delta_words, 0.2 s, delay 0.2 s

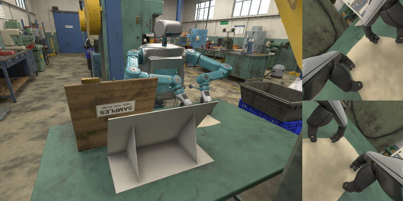R 234 482 939, 0 100 -1, 58 0 -82, 49, tips 15 15 124, 21 79 126, 4 79 125. L 371 481 990, 0 100 0, -22 0 97, 49, tips 15 -15 124, 21 -79 125, 4 -79 125. Base. Camera 502, 1 38 92, 100 -2 0

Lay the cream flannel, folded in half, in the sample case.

R down 7 close 1t500500500i500500500m500500500 L right 1 down 7 near 1t500500500i500500500m500500500 B500500500
